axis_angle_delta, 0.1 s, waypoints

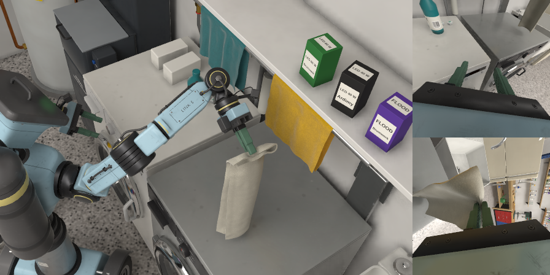R 63 -731 439, -60 -60 -52, -37 -37 85, 6. L 270 -170 147, 17 -88 -45, -99 -15 -7, 58. Camera -727 -746 1422, 63 11 -77, 21 -98 3

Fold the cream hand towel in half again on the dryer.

right position: 0.0 0.0 0.0; rotation: 0.86 -0.50 0.09 0.2; gripper: 0.5
left position: 0.0 0.0 0.0; rotation: 0.22 -0.97 0.14 0.7
